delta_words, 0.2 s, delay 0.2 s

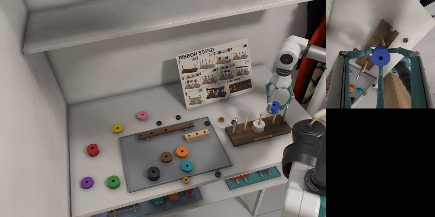R 443 960 956, 0 100 1, 35 1 -94, 49, tips 0 -30 199, 27 16 199, -26 16 199. Base. Camera 1133, -5 70 71, 100 7 0

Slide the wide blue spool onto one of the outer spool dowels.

R right 4 down 1 near 8 tipaway 0 close 15t500514497i480488494m519489494 B500500500
